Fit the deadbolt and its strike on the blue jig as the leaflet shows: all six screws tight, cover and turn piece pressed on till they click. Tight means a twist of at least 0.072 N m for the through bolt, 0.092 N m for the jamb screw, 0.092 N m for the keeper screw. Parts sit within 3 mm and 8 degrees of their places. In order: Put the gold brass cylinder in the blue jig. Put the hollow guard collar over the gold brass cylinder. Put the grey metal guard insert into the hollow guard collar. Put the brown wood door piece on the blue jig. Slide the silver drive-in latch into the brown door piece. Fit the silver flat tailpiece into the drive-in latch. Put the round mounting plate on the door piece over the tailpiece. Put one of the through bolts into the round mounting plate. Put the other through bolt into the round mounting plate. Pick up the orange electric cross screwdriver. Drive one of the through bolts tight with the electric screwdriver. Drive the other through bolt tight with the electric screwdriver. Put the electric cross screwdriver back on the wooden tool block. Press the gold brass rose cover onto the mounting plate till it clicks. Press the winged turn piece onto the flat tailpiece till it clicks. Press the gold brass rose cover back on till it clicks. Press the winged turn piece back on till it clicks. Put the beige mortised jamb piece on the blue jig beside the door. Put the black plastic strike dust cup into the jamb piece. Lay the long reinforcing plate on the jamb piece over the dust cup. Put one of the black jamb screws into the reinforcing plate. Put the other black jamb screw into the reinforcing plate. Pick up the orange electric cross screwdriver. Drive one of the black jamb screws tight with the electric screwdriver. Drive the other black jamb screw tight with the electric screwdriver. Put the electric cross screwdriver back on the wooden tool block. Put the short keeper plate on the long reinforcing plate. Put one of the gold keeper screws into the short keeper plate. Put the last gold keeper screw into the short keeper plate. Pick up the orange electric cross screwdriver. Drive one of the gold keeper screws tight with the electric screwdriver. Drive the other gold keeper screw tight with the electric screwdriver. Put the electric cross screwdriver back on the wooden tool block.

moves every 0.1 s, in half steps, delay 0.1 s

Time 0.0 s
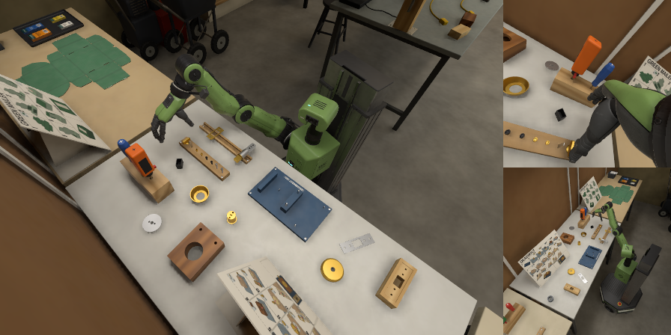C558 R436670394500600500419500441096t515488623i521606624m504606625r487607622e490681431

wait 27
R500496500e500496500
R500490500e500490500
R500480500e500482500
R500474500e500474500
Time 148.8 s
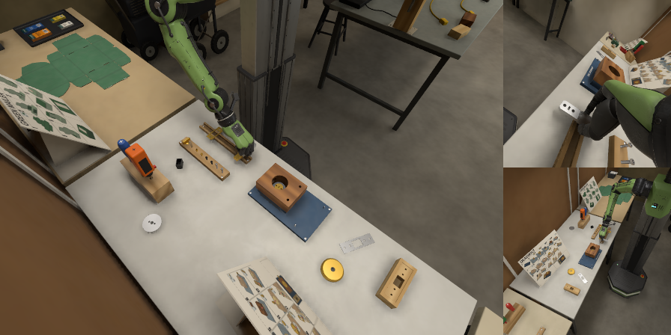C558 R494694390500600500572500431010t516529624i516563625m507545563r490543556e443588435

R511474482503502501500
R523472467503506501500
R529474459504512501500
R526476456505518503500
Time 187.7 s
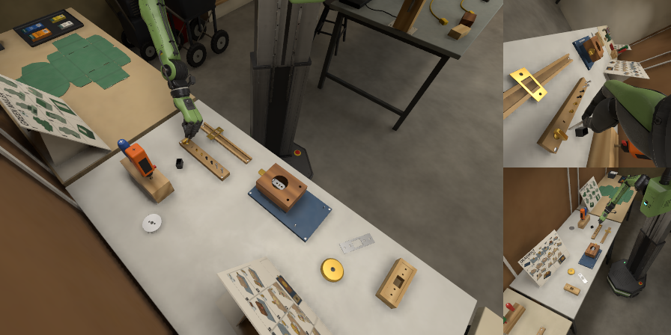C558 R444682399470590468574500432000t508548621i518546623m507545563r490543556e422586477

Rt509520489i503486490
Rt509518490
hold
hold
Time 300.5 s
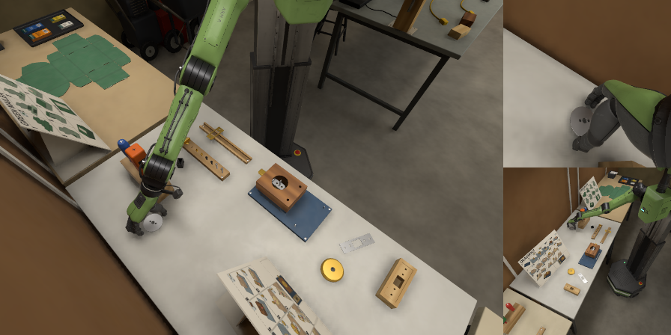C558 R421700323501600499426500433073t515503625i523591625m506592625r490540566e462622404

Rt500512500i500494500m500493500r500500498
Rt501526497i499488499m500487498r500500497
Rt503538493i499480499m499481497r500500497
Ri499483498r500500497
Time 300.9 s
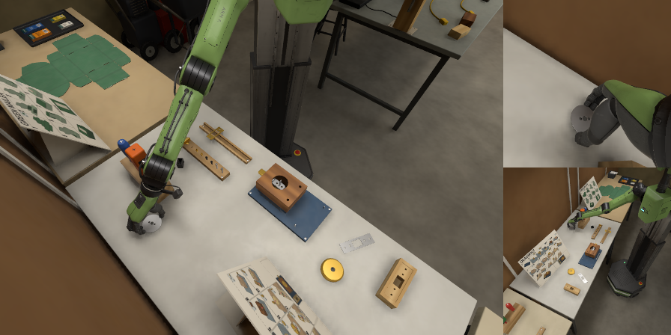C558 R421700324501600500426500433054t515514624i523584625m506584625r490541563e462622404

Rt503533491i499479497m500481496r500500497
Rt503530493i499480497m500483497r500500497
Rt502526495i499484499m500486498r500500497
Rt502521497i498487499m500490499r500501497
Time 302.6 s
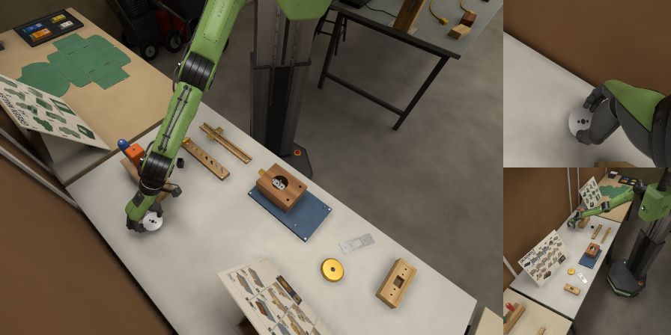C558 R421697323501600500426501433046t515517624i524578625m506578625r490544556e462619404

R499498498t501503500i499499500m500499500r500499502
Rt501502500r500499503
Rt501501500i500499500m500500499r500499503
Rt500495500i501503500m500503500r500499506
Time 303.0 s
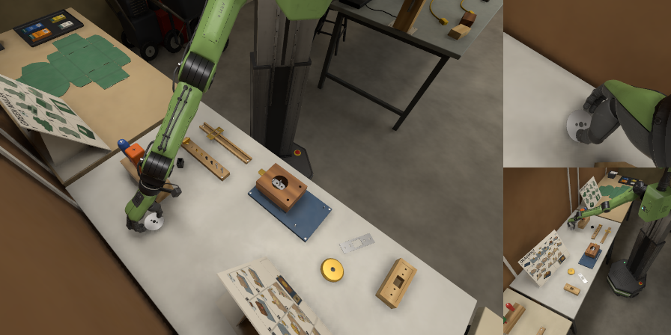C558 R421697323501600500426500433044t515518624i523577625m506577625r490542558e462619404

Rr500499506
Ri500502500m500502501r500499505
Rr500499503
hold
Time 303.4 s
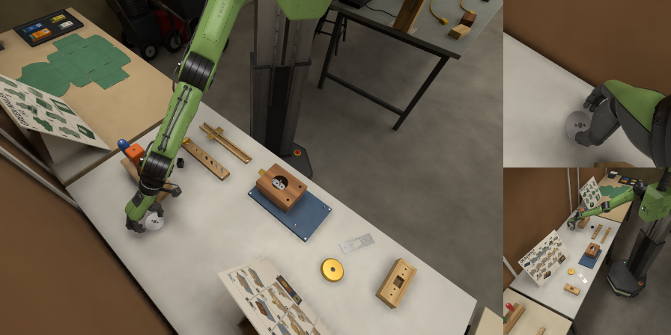C558 R421697323501600500426500433051t515514624i524580625m506580626r490540566e462619404

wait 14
Rt500496500i500504500m500504500
R502500499t500493500i500507500m500507500
R502500499500498500500
Rt500496500
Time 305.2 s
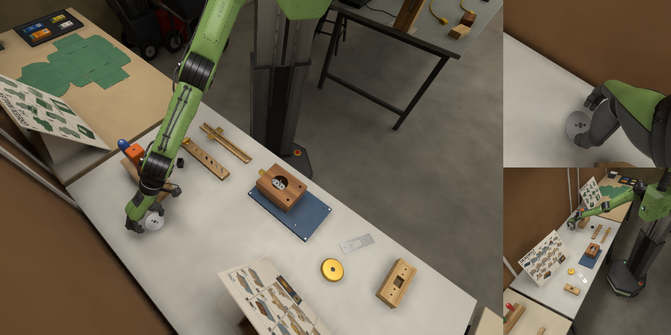C558 R421697323501600500426500433061t515509624i524585625m506585626r490540566e462619404

R503502501499496503500
hold
R505502503499496503500
R505500503497496503500
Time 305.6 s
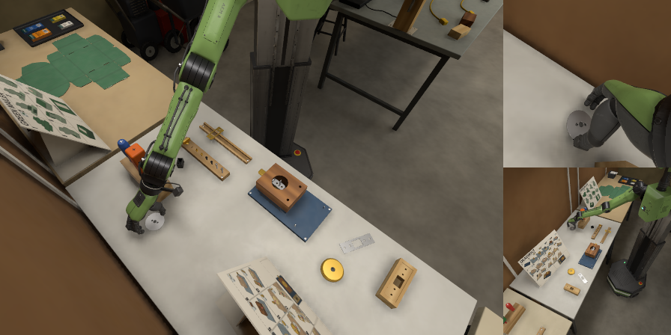C558 R422697323499600499427499431065t515507624i524587625m506587626r490540566e462621405

R505502503
R503502501499498503500
R503502501499496503500
R503502501
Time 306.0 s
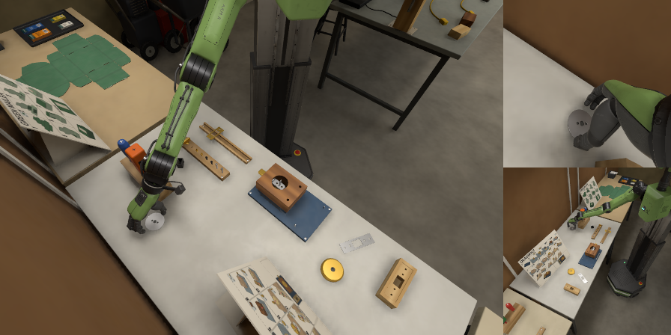C558 R422698324498600498429497430065t515507624i524587625m506587626r490540566e462622407

R503504501
hold
R502506499
R500504500500498500500
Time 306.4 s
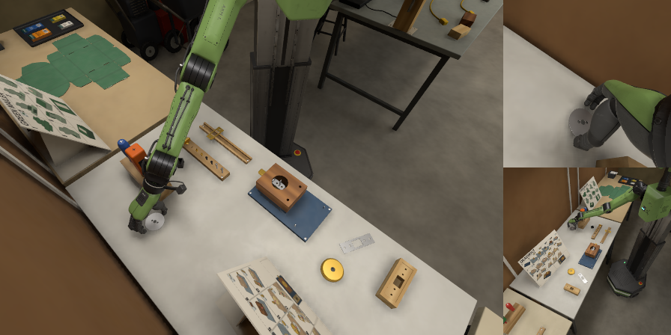C558 R422699324498600497430496429065t515507624i524587625m506587626r490540566e462623408

R502506499
R502504499
R502504499
R500504500
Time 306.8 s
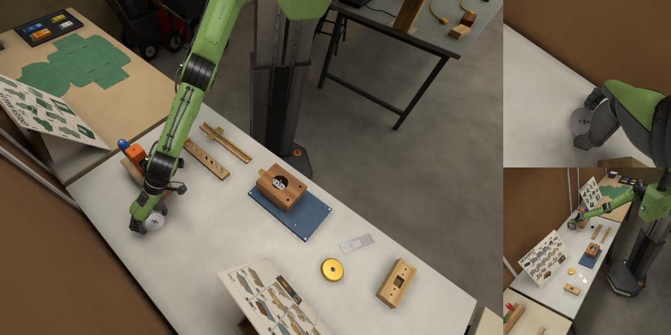C558 R423700324498600497430497428065t515507624i524587625m506587626r490540566e462622407

R500506500
R499506503500498500500
hold
R499506503
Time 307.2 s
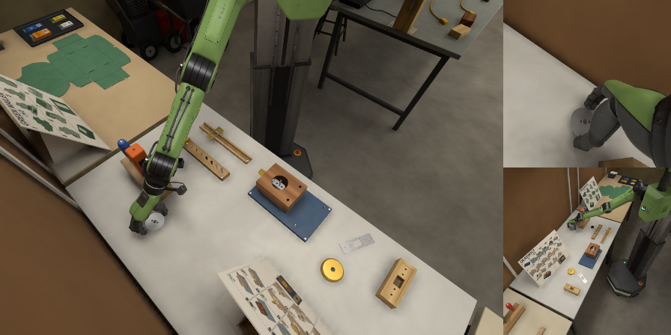C558 R423700324498600497431496428066t515506624i524587625m506587626r490540566e463622406

hold
hold
hold
Rt502501501
hold
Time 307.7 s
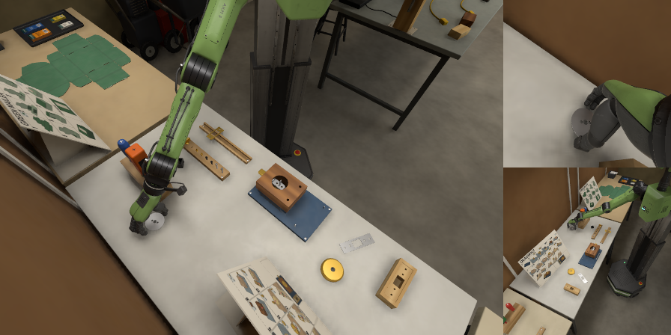C558 R423700323498600497431497428066t514506625i524587625m506587626r490540566e463621405

Rt502502501
hold
Rt502503500i500497500m500497500
Ri500495500m500495500
Rt502503500i500495500m500495500
Rt502505500
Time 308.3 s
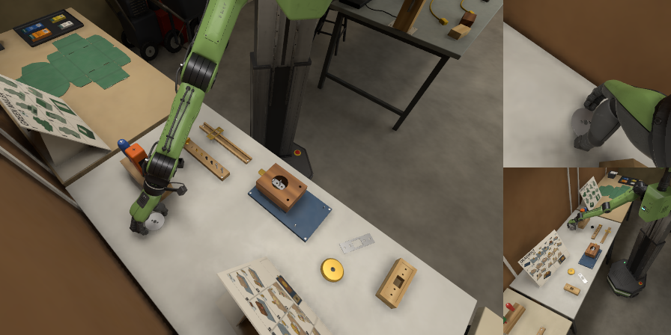C558 R423700323498600497431497428062t513506624i524583625m506583626r490540566e463621404

Ri500498500m500498500
hold
Rt502506500
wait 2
Rt502504500i500499500
Rt502508500i500497500m500496499r500500499
Rt502511500i500496500m500495499r500500497
hold
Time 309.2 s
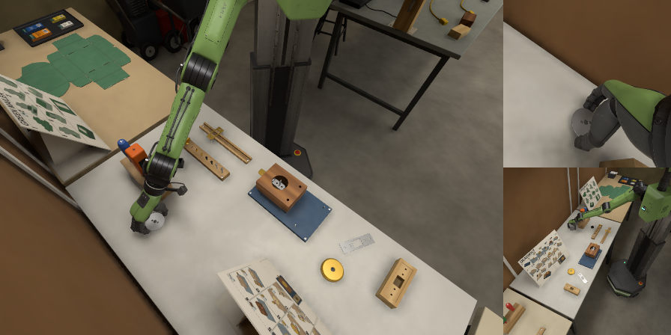C558 R423700323498600497431497428057t513507624i524579625m506580625r490540564e463621405

Rt502512500i500496499m500495499r500500497
Rr500500497
Ri500497500
R495500506r500500497e495504512
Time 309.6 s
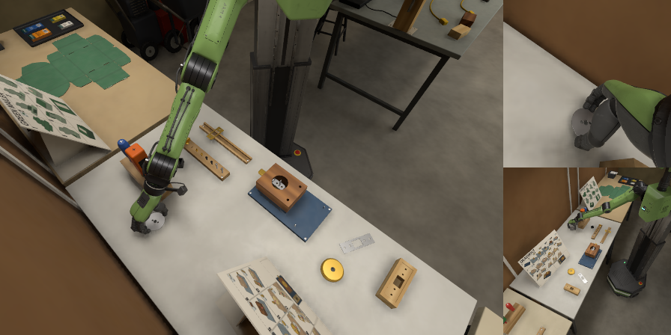C558 R423700323498600497431497428056t513507624i524577625m506579625r490540561e463621405

R495490506e496494514
R495482504r500501497e497486511
R497484503t500507500m500497500
Rt499503500m500496500r500502499
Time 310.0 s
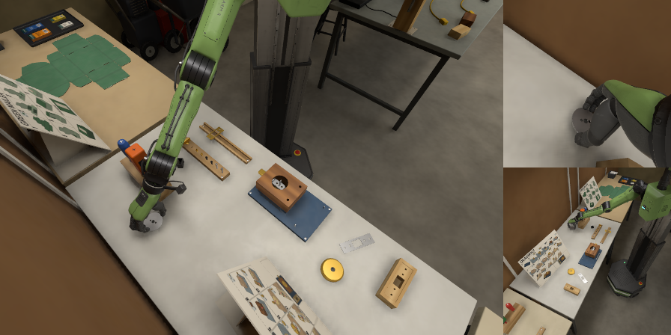C558 R423698324498600497431497428050t515512624i524576625m506580625r490541557e463619406

Rt499502500i500500499r500501501
Rt499502500m500497500r500500503
Rt500501500i500501500r500499503
Rr500499503
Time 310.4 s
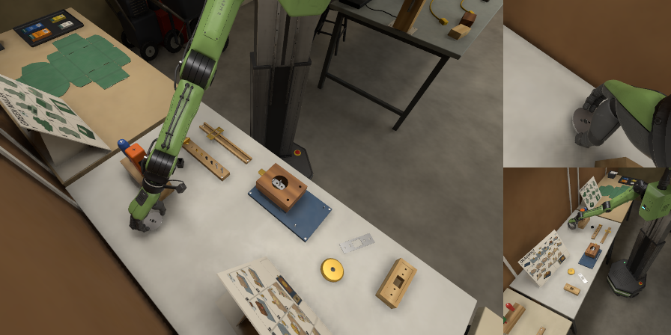C558 R423698324498600497431496428051t514512624i524576625m506579626r490542559e463619406

Rr500499503
Rt501501500i500504501m500503500r500499505
Ri500504500r500499505
Rr500500503
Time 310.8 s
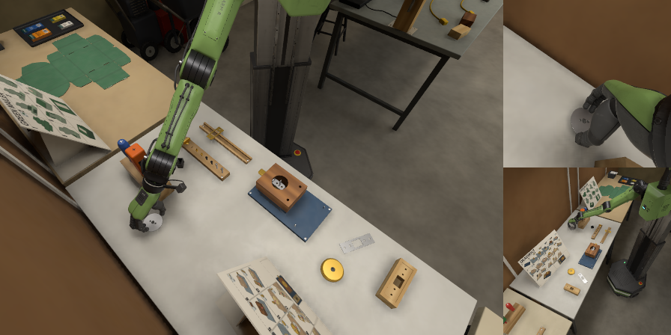C558 R423698324498600497431496428051t515513624i524579626m506579626r490540564e463619406

hold
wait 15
Rt500498500i499503501m500498499
Rt500491501i497510502m499483491
Rt500484501i495515501m499471475
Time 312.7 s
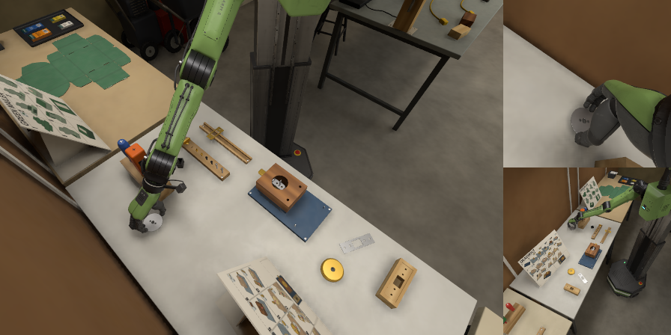C558 R423698324498600497431496428055t515510625i523585626m506575623r490540566e463619406

Rt501482500i495519498m500469459
Ri495512498m500481464
Rt500491498i498508498m500493478
Ri497503498m501499491
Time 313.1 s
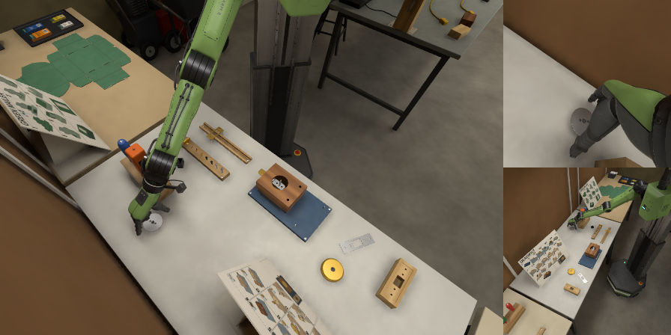C558 R423698324498600497431496428067t516492624i517603625m506544580r490540566e463619406

Ri498502499m501500495
Rt500498499
Ri500501500m500500498
Rt500499500
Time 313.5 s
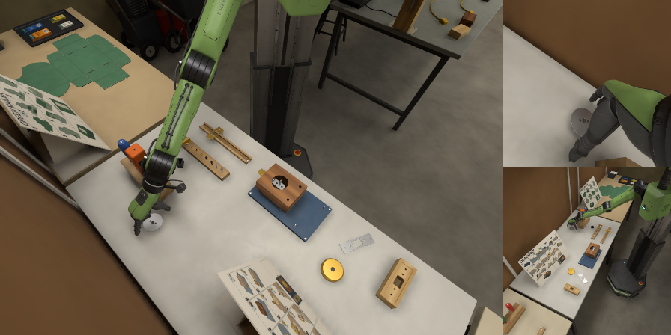C558 R423698324498600497431496428071t515488623i515606624m506544575r490540566e463619406

Rt500508502i500492502
Rt500516501i500488502
Rt500515499i500488501
Rt500511495i500488494
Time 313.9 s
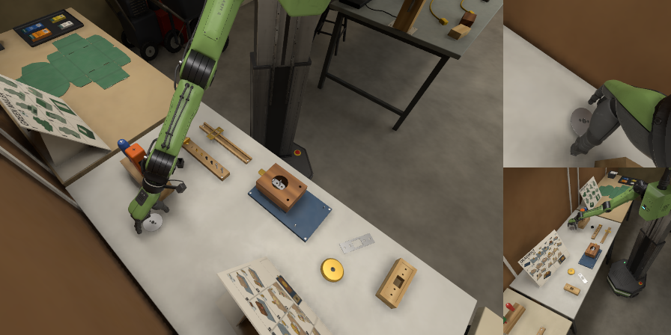C558 R423698324498600497431496428055t515499625i515596626m506544574r490540566e463619406

Rt500506499i500494500
Rt501514501i501485501m500500498r500500498
Rt500500498i500499496m500499500r499500500
Rt500505500i500494499m500499500r500500499
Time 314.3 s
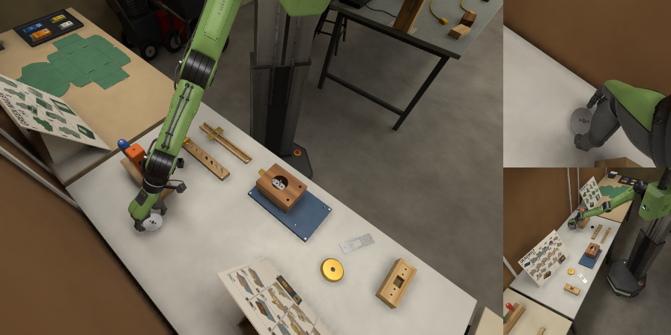C558 R423698324498600497431496428034t516513623i516580624m506544573r490540565e463619406

Rt500514500i501487497m500500498r500500498
Rt499496498i499504498m500501500r500500501
Rt500500497i500502499r500500501
Rt501508496i501494499m500500498r500500499
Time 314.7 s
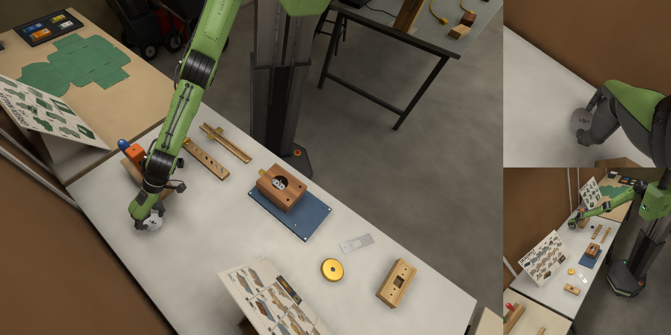C558 R423698324498600497431496428034t515514621i515581621m506544573r490540565e463619406

Rt498494498i500506498m500500501r500500501
Rt500490499
hold
Rt500495499
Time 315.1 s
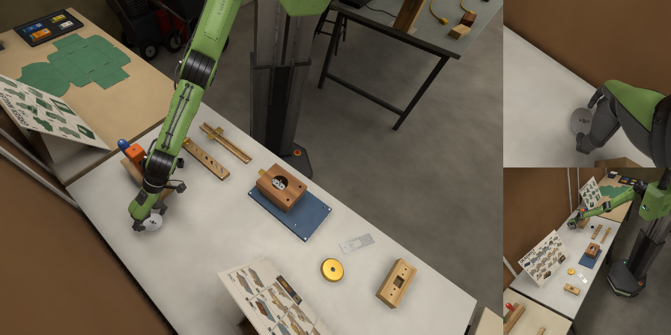C558 R423698324498600497431496428041t515508619i515586619m506544574r490540566e463619406

Rt501499499
hold
Rt499500500
Rt499500500
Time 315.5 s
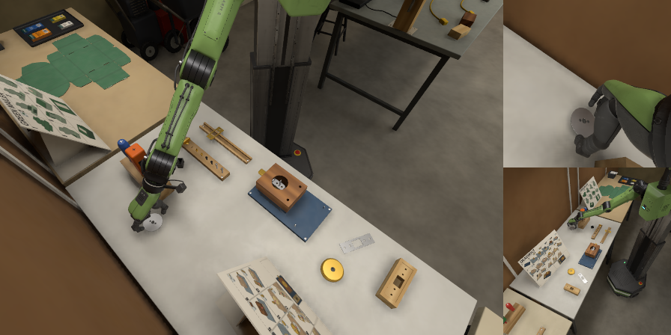C558 R423698324498600497431496428043t516507618i515587619m506544574r490540566e463619406

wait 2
Rt500498501i500502502m500500503
Rt502493504i503508505m499502519
Rt500487505i505514505m499523541
Rt499485503i506512503m500547544
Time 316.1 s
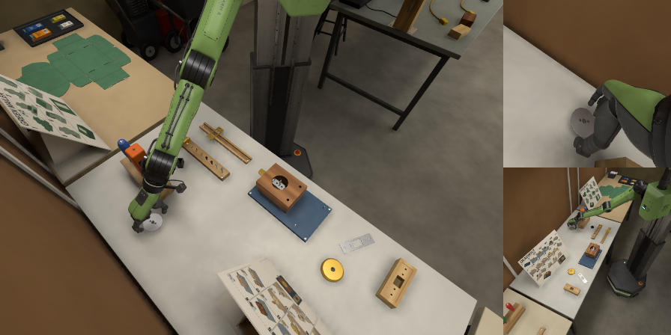C558 R423698324498600497431496428057t516500622i518596624m505547597r490540566e463619406

Rt499489501i506506502m501558529
Rt502494500i504502501m501535510
Rt500497500i502503500m501520501
hold
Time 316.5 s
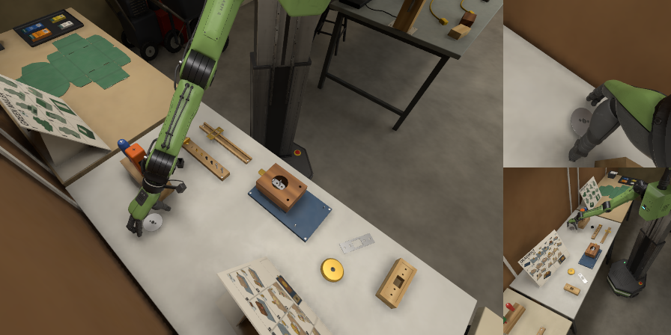C558 R423698324498600497431496428096t516488623i524604625m506602626r490540566e463619406

Rm500505499
Rt500504501i500497500m500498499
Rt500512501i500489500m500488499
R498500501t500516501i500490500m500488500
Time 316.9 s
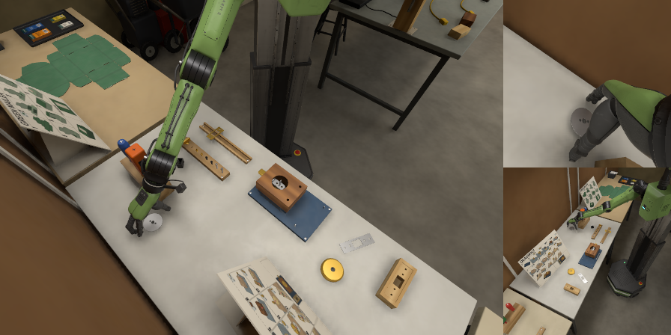C558 R423698324498600497431496428092t515493624i524598627m506602625r490540566e463619406

Rt500513500i500493499m500487500
R497498499t500505500m500494500
R497498499502502499500t500502500i500496500m500495500
Rt500504500i500499500m500499500
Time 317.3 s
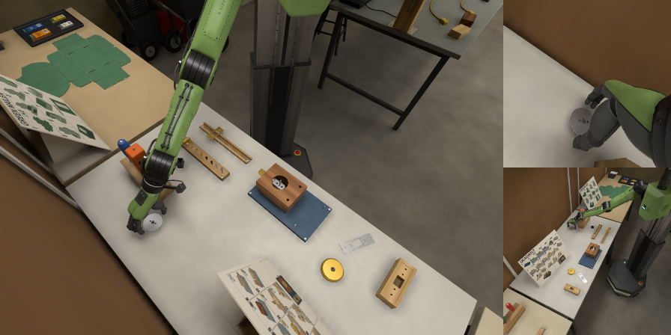C558 R422698324498600498431497428070t515505624i523591626m506590625r490540566e463618405

R498500501t500510500i500497500m500497500r500500498
Rt500502500i501500500m500499500r500500499
Rt500497500i500498500r500500501
R499500498r500500501
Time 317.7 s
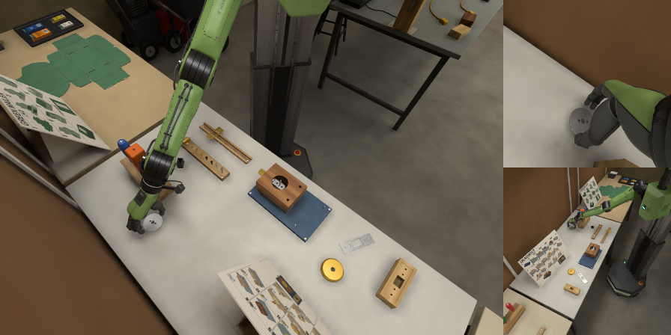C558 R422698324498600498430497428064t515509624i524589626m506588625r490540565e463618405

hold
R499500498502502499500
hold
hold
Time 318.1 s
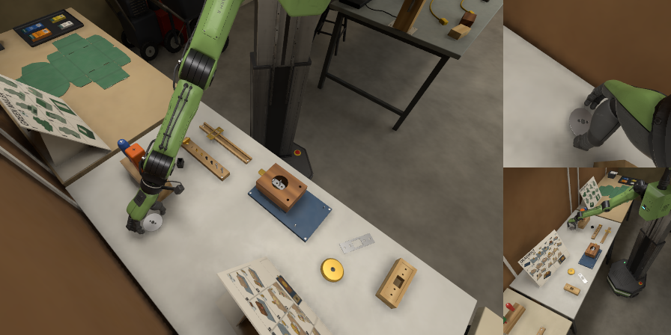C558 R421698324499600499430498429066t515506624i524588626m506588625r490540566e463616403

R500500500500500500500
hold
hold
hold
R500502500
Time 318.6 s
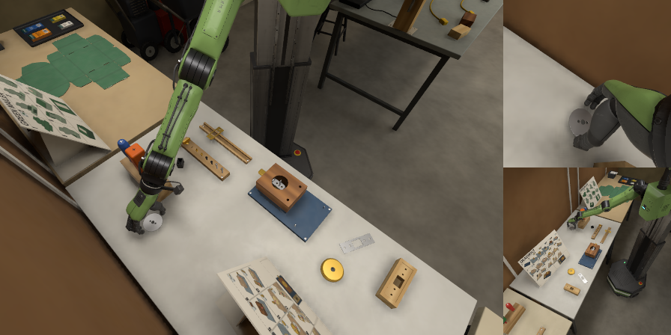C558 R421698323499600499430498429066t515506624i524588626m506588625r490540566e463616403

R500508500e501504496
R500514500e501512497
R500514500
hold
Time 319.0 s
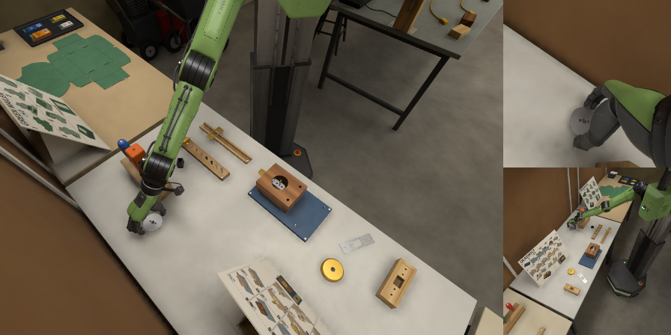C558 R421700324499600499430498429066t515506624i524588626m506588625r490540566e463617402

hold
hold
Rt500505500i500496500m500495500
hold
Rt500505500i500496500m500495500
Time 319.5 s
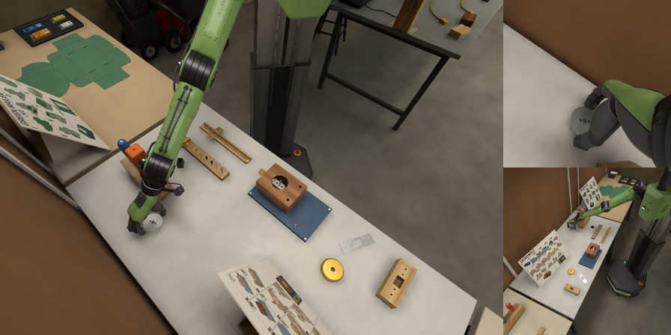C558 R421700324499600499430498429060t515509624i524585626m506584625r490540566e463617402

Rt500502500i500499500m500499500
Rt500506500i500499500m500498500r500500498
Ri500499500r500500497
Rt500506500i500498500m500497500r500500497
Ri500497500m500496500r500500497
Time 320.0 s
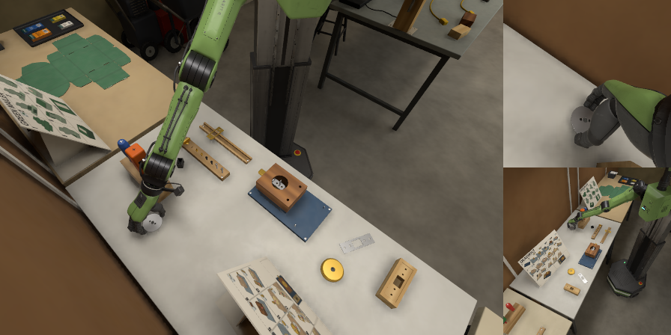C558 R421700323499600499430498429057t515511625i524583626m506584625r490540563e463617402

Rr500500497
hold
Rr500501498
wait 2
R505500503
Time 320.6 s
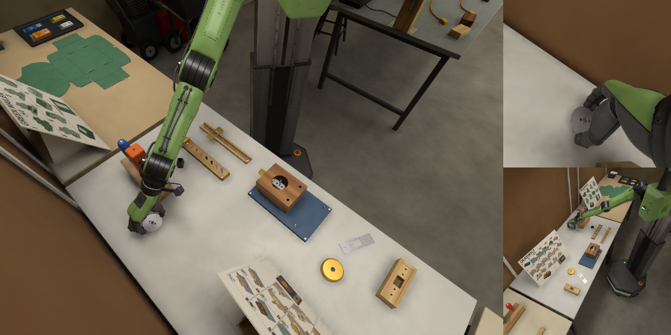C558 R421700323499600498430498429057t515511625i524583626m506583626r490541560e463617402

R508500504
R514500506
R523500507
R535500512500498500500
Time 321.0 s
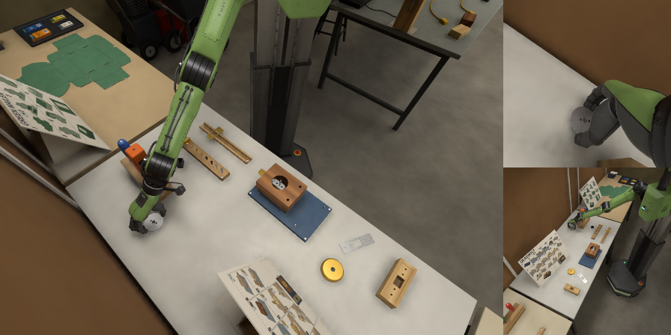C558 R423700324499600499430498429056t515511625i524583626m506583626r490541560e463622407

R545500517500494500500
R557500522500490500500
R566502523500488500500
R573504525502486499500t500505500m500495499r500501499
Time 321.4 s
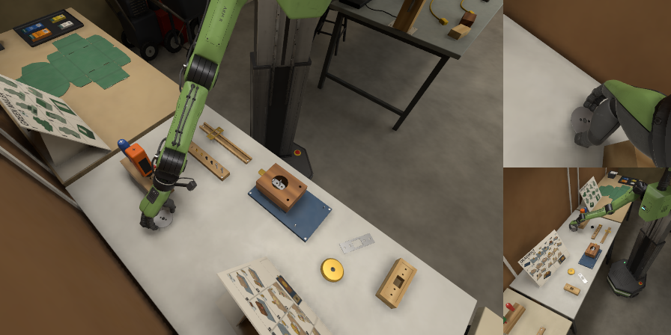C558 R433699328499600498434498425055t515512625i524582626m506583626r490541560e463630418

R578504528502482499500i500497499
R581506529502480499500t500503500i500498500m500497500
R581508529502478499500r500499501
R581508529502478499500m500497500r500499502
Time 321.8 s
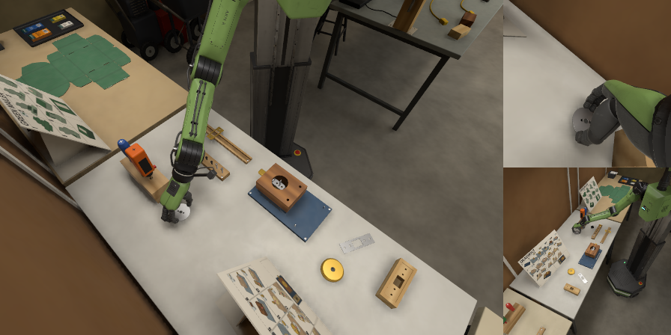C558 R446699333499600498442498418050t515515625i524580625m506581625r490542559e465635426

R581510531501478497500r500499503
R577508532502478499500r500499503
R578508534502476499500t500500499
R577508537500476500500r500500502
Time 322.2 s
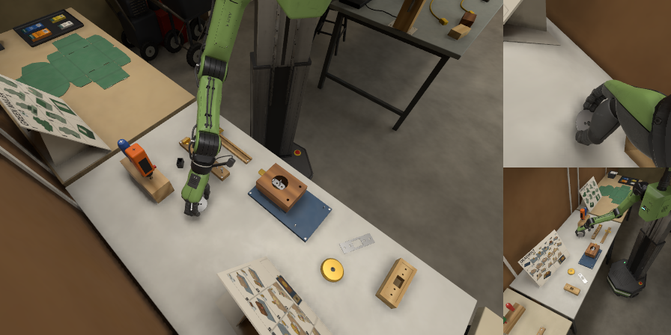C558 R463699341499600498458498409049t515516625i524580626m506580625r490541562e470641438

R575506539499478498500i500499500
R570506543502480499500t500496501i500502500m501503501r500500503
R567502546502480499500t500496501
R564502551500480500500
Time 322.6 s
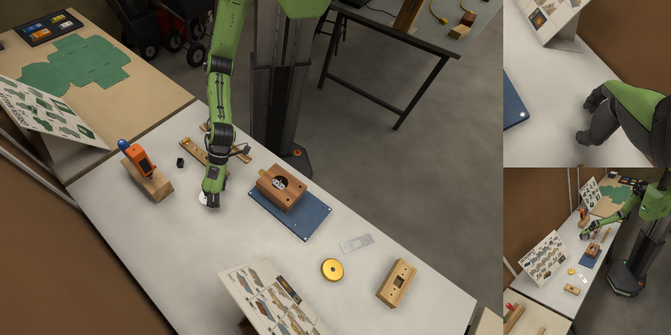C558 R477700349500600499473499404052t515514624i524580626m506580625r490541565e475644448

R561504554500480500500t500499500
R557504560500482500500
R549502562500484500500
R535502562500488500500
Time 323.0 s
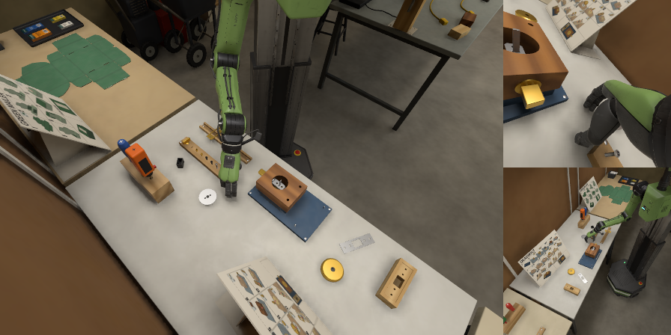C558 R489700361500600498486498401055t515512625i524582626m507582625r490540566e479646460

R523502558500492500500
R512502544500494500500
R507500529
R504500513
